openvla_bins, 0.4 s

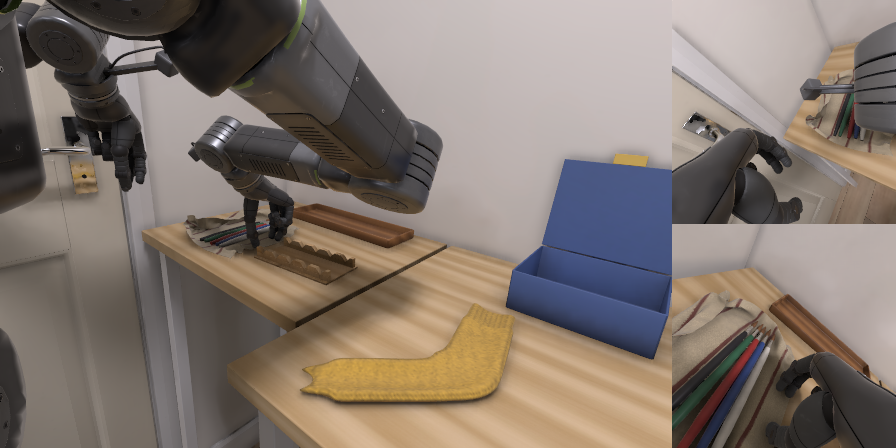R -143 27 760, -6 94 33, 59 -23 78, 38, tips 15 21 124, 24 73 125, 6 73 125, -10 41 66, -21 39 60. L -331 -72 600, -3 95 30, 26 30 -92, 38, tips 15 -21 124, 23 -73 125, 6 -73 125, -10 -41 66, -21 -39 59. Base. Camera 273, 3 -95 -30

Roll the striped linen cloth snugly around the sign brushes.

128 128 128 128 128 128 80 129 133 128 128 125 128 128 123 128 128 128 128 128 128 128 128 128 128 128 128 128 100 128 128 128 128 128 128 128 128 128 128 128 128 128 128 128 128 128 128
